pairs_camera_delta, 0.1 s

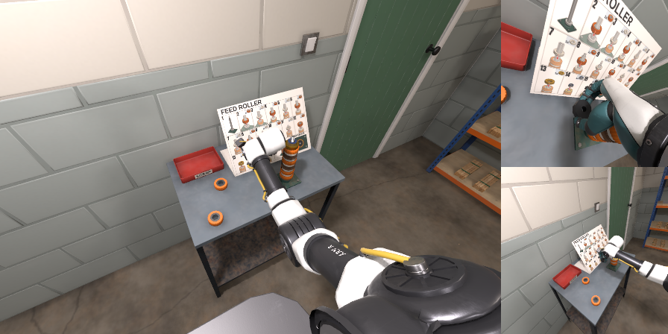R 53 -24 895, -1 68 73, 2 -73 68, 34, tips 16 22 124, 23 71 125, 5 72 125, -10 43 56, -22 42 51. Base. Head -26 46. Camera 753, 0 -68 -73

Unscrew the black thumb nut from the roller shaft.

position x=-6 y=+36 z=+18 rotation rx=-0.1 ry=+6.8 rz=+6.8 grip=-15 thumb thumb_x=+4 thumb_y=+42 thumb_z=-18 index index_x=-2 index_y=-22 index_z=-7 middle middle_x=+0 middle_y=-20 middle_z=-8 ring ring_x=+0 ring_y=-1 ring_z=+0 little little_x=+0 little_y=+0 little_z=+0 | base forward=+0 left=+0 turn_left=+0.0
